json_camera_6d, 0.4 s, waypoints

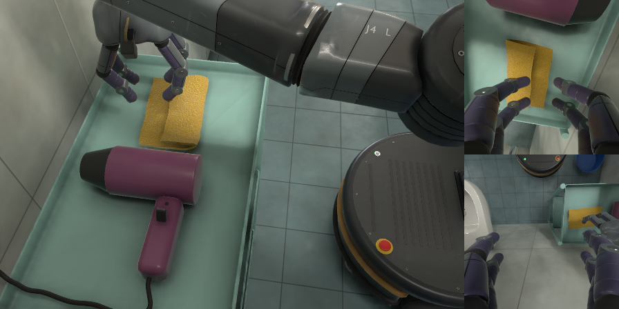R -84 -437 638, 1 59 81, -15 80 -58, 151, tips 22 -87 176, 22 87 176, -22 87 176, -22 -87 176. L -140 -120 693, 1 59 81, -100 4 -2, 41, tips 22 30 176, 22 -30 176, -22 -31 176, -22 30 176. Camera 1356, -1 -59 -81
{"right": {"position": [-0.084, -0.437, 0.638], "rotation": [0.989, 0.114, -0.093, -0.147, 0.798, -0.584], "gripper": 0.151, "thumb": [0.022, -0.087, 0.176], "index": [0.022, 0.087, 0.176], "middle": [-0.022, 0.087, 0.176], "ring": [-0.022, -0.087, 0.176]}, "left": {"position": [-0.140, -0.120, 0.693], "rotation": [0.046, 0.807, -0.589, -0.999, 0.042, -0.021], "gripper": 0.041, "thumb": [0.022, 0.030, 0.176], "index": [0.022, -0.030, 0.176], "middle": [-0.022, -0.031, 0.176], "ring": [-0.022, 0.030, 0.176]}}

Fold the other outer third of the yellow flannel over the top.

{"right": {"position": [-0.084, -0.437, 0.638], "rotation": [0.989, 0.114, -0.092, -0.147, 0.798, -0.584], "gripper": 0.151, "thumb": [0.022, -0.087, 0.176], "index": [0.022, 0.087, 0.176], "middle": [-0.022, 0.087, 0.176], "ring": [-0.022, -0.087, 0.176]}, "left": {"position": [-0.141, -0.114, 0.704], "rotation": [0.012, 0.807, -0.590, -0.999, 0.027, 0.018], "gripper": 0.035, "thumb": [0.022, 0.026, 0.175], "index": [0.022, -0.025, 0.174], "middle": [-0.022, -0.025, 0.174], "ring": [-0.022, 0.025, 0.174]}}
